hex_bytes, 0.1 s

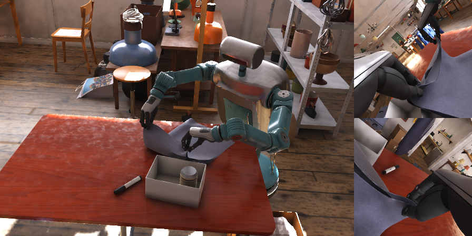R -97 812 1251, -12 98 -16, -55 -20 -81, 1, tips 16 33 126, 23 49 125, 5 48 126. L 83 798 1082, -41 91 10, 88 42 -21, 0, tips 14 -36 126, 20 -51 126, 5 -52 126. Camera 1684, 2 52 85, 100 -5 0

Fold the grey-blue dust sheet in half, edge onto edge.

85077283C7C780B817FFF8008008008008008008008008008017FF801800800800FFF800800800800800800800800800
